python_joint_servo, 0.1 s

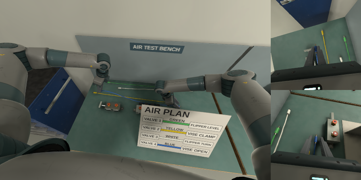R joints 75 19 -117 91 -116 99 -11, 557 -237 21, 4 -64 -77, -100 -6 1, 34. L joints 82 49 -103 114 -107 93 -25, 518 339 134, -6 32 -94, 100 -3 -8, 11. Torso joints 870. Base. Camera 130 14 726, 58 10 -80, 18 -98 0
right.servo_j([1.301, 0.326, -2.037, 1.589, -2.024, 1.726, -0.198])
right.gripper.move(0.034)
left.servo_j([1.437, 0.849, -1.803, 1.982, -1.865, 1.632, -0.436])
left.gripper.move(0.011)
torso.move(0.870)
base.move(0.000, 0.000, 0.000)

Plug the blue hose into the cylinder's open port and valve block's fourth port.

right.servo_j([1.296, 0.326, -2.039, 1.585, -2.030, 1.720, -0.197])
left.gripper.move(0.000)
